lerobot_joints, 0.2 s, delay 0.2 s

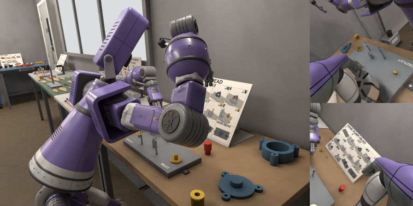R joints 132 84 -41 122 -66 103 -158, 331 -298 322, 0 0 -100, 91 42 0, 96, tips 15 -12 123, 21 106 124, 4 106 125, -13 107 122. L joints 105 48 -60 132 104 -75 -17, 338 43 122, 0 0 -100, 17 99 0, 64, tips 15 -8 125, 24 -86 126, 7 -88 125, -11 -43 56. Torso joints 353. Base. Camera -171 -918 517, 45 84 -30, 87 -49 -7
{"right_j1.pos": 131.7, "right_j2.pos": 84.2, "right_j3.pos": -40.7, "right_j4.pos": 122.3, "right_j5.pos": -66.4, "right_j6.pos": 102.9, "right_j7.pos": -157.5, "right_grip.pos": 100, "right_thumb_x.pos": 15.0, "right_thumb_y.pos": -12.0, "right_thumb_z.pos": 123.1, "right_index_x.pos": 21.1, "right_index_y.pos": 105.7, "right_index_z.pos": 124.2, "right_middle_x.pos": 4.0, "right_middle_y.pos": 106.2, "right_middle_z.pos": 125.3, "right_ring_x.pos": -12.5, "right_ring_y.pos": 106.7, "right_ring_z.pos": 121.6, "left_j1.pos": 104.8, "left_j2.pos": 47.5, "left_j3.pos": -59.7, "left_j4.pos": 131.9, "left_j5.pos": 103.9, "left_j6.pos": -75.1, "left_j7.pos": -17.1, "left_grip.pos": 67, "left_thumb_x.pos": 14.7, "left_thumb_y.pos": -7.9, "left_thumb_z.pos": 124.6, "left_index_x.pos": 24.0, "left_index_y.pos": -86.0, "left_index_z.pos": 125.5, "left_middle_x.pos": 6.8, "left_middle_y.pos": -87.7, "left_middle_z.pos": 125.4, "left_ring_x.pos": -10.8, "left_ring_y.pos": -43.1, "left_ring_z.pos": 56.1, "t1.pos": 353.5, "forward.pos": 0.0, "left.pos": 0.0, "turn_left.pos": 0.0}

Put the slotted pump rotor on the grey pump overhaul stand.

{"right_j1.pos": 131.6, "right_j2.pos": 84.4, "right_j3.pos": -40.7, "right_j4.pos": 122.4, "right_j5.pos": -66.4, "right_j6.pos": 102.6, "right_j7.pos": -157.6, "right_grip.pos": 100, "right_thumb_x.pos": 14.9, "right_thumb_y.pos": -11.9, "right_thumb_z.pos": 123.1, "right_index_x.pos": 21.1, "right_index_y.pos": 105.6, "right_index_z.pos": 124.2, "right_middle_x.pos": 3.9, "right_middle_y.pos": 106.2, "right_middle_z.pos": 125.3, "right_ring_x.pos": -12.6, "right_ring_y.pos": 106.7, "right_ring_z.pos": 121.6, "left_j1.pos": 107.2, "left_j2.pos": 32.8, "left_j3.pos": -63.0, "left_j4.pos": 128.6, "left_j5.pos": 106.4, "left_j6.pos": -78.2, "left_j7.pos": -22.4, "left_grip.pos": 51, "left_thumb_x.pos": 16.8, "left_thumb_y.pos": -47.9, "left_thumb_z.pos": 115.6, "left_index_x.pos": 21.9, "left_index_y.pos": -65.4, "left_index_z.pos": 123.5, "left_middle_x.pos": 6.6, "left_middle_y.pos": -66.6, "left_middle_z.pos": 120.5, "left_ring_x.pos": -10.8, "left_ring_y.pos": -43.2, "left_ring_z.pos": 56.1, "t1.pos": 354.4, "forward.pos": 0.0, "left.pos": 0.0, "turn_left.pos": 0.0}
